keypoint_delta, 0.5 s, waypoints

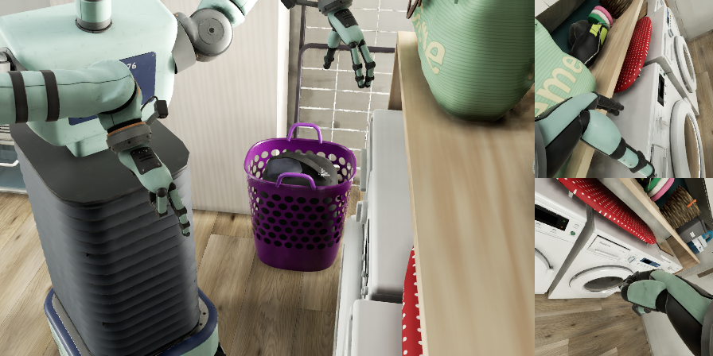R -159 553 704, 0 100 0, 59 0 -80, 0, tips 28 68 79, 24 93 102, 4 34 55. L 146 454 1012, 0 100 0, -59 0 80, 81, tips 13 10 103, 18 -89 104, 3 -90 105. Camera 1491, 0 56 83, 100 0 0

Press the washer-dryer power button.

R505516496517500499521498502t500498500i500500500m500500499 L500500500
